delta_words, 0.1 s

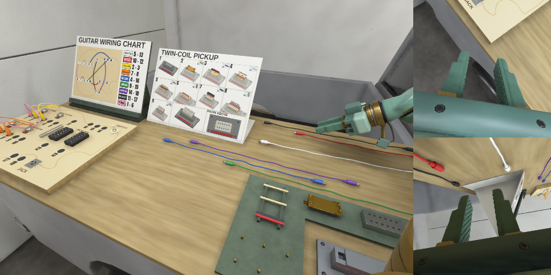R 365 332 550, -68 57 45, -55 0 -83, 27. L -413 185 234, -20 77 61, 95 0 31, 32. Base. Head -38 34. Camera 421, 0 56 83, 100 0 0

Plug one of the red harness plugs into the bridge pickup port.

R right 7 down 4 away 26 cw 3 L right 0 B500500500 E501500
